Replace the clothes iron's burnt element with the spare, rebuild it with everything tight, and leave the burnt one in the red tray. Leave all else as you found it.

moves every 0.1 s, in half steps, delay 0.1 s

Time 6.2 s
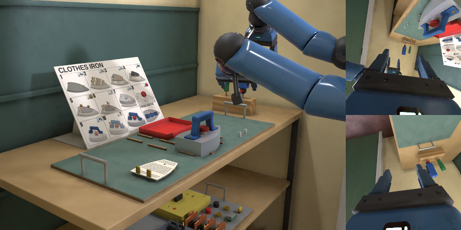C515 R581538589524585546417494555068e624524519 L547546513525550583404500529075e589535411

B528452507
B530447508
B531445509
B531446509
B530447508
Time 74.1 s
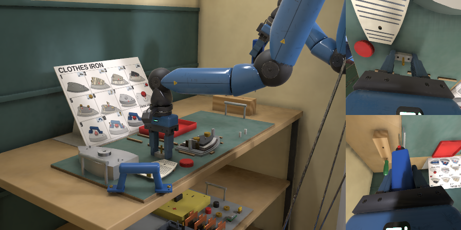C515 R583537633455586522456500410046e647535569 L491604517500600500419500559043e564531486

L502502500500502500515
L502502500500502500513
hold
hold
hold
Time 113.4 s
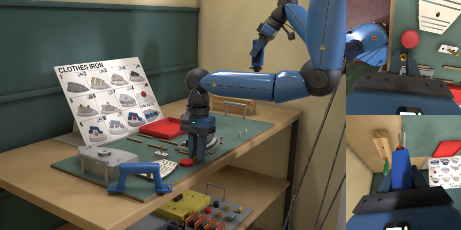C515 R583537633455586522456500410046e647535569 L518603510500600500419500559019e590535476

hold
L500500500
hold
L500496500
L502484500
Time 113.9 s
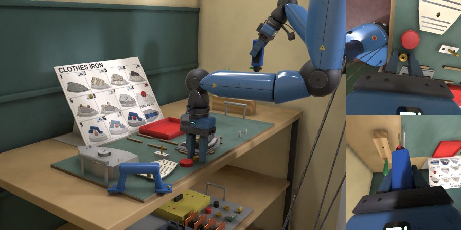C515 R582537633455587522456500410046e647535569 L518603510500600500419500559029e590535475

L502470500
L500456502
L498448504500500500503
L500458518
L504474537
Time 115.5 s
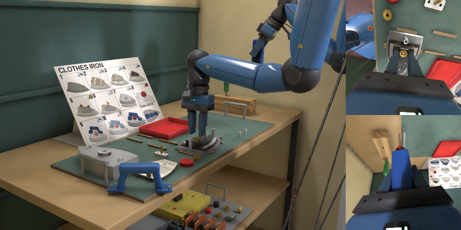C515 R582537633455586522456500410046e647535569 L519592535500600500419500559027e580534483

hold
L500514498500498500500
L500524498500498500473
L500516498
hold
hold
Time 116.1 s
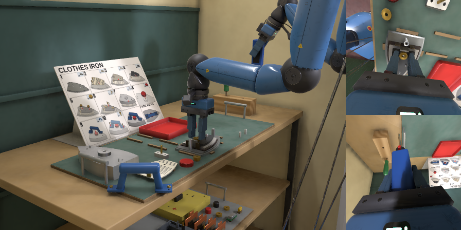C515 R582537633455586522456500410046e647535569 L519595535500600500419500558022e580534483

hold
hold
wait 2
L500500498500456500500
L500500498500410500500
L500500500500396500500
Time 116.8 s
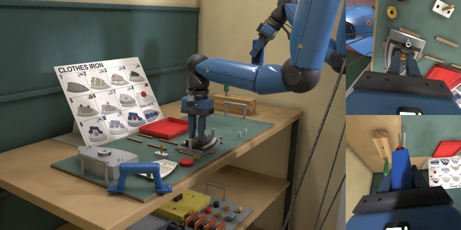C515 R582537633455586522456500410046e647535569 L519595535500600500404500528020e580534483

L502500500500396500500
L502500500502394500500
L502500500502392500500
L502500500500394500500
L502500500500394500500
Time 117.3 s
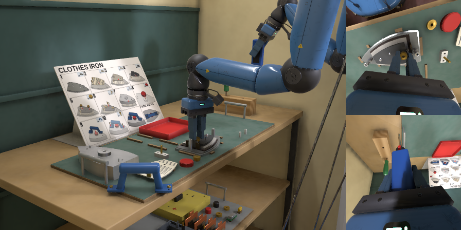C515 R582537633455587522456500410046e647535569 L519595534500600500425500434019e580534483

L502500500500394500500
L502500500500394500500
L502500500500394500500
L502500500500394500500
L502500500500394500500
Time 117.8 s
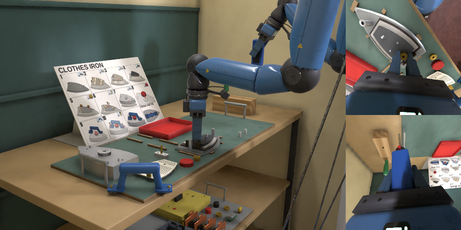C515 R582537633455587522456500410046e647535569 L519595534500600500517500401019e580534483

L502500498502394500500
L502500500502394500500
L502500500500394500500
L502500500500394500500
L502500500500394500500
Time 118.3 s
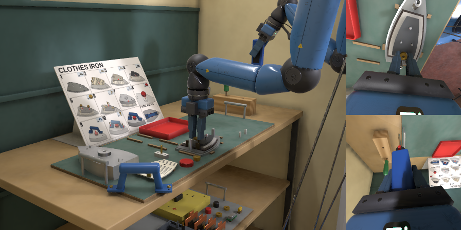C515 R582537633455586522456500410046e647535569 L519595534500600500593500463019e580534483

L502500500500394500500
L502500500500394500500
L502500500502394500500
L502500500502402500515
L502500500500440500508
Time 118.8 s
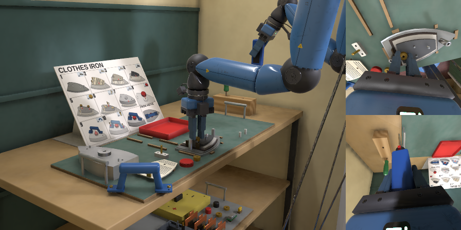C515 R582537633455587522456500410046e647535569 L519595534500600500582500557019e580534483

L502500500500478500500
hold
L500500500500508500500
L500500500500548500500
L498498498500590500500
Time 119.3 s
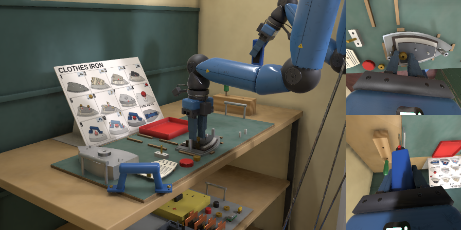C515 R583537633455586522456500410046e647535569 L519595535500600500585500552027e580534483

L500498498500608500500
L500500500500610500500
L500500500500612500500
L500498500500612500500
L502498498500610500500
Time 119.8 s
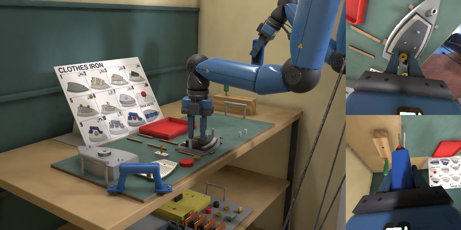C515 R582537633455586522456500410046e647535569 L519595534500600500588500452027e580534483

L502500498500610500500
L500500498500610500500
L500500498500610500500
L500500500500612500500
L500498500500612500500
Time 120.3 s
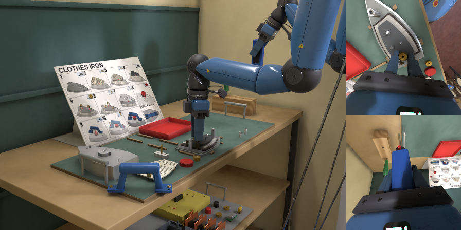C515 R582537633455586522456500410046e647535569 L519595534500600500501500400027e581534483

L500498500500610500500
L500500500498610500500
L500500500498612500500
L500500500500612500500
L500498500500610500500
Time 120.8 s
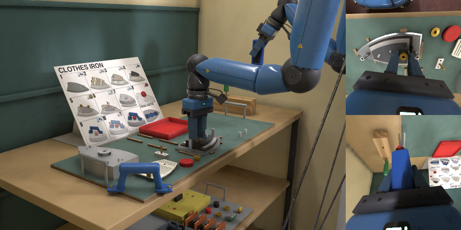C515 R582537633455586522456500410046e647535569 L519595534500600500413500451027e580534483

L500498500500610500500
L500498500500610500500
L500500498500610500500
L500500498500612500500
L500500498500612500500
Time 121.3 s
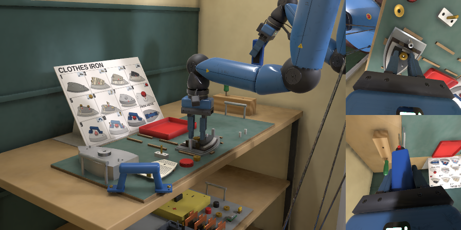C515 R582537633455586522456500410046e647535569 L519595534500600500415500552027e580534483

L500500500500610500500
L500498500500610500500
L500498500500610500500
L500498500500612500473
L500500500500612500500
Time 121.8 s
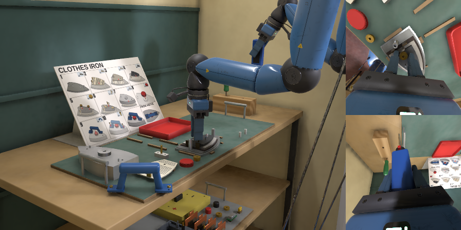C515 R582537633455586522456500410046e647535569 L519595534500600500503500600027e580534483

L500500500500602500500
L500498500500564500500
hold
L500498500502504500500
hold
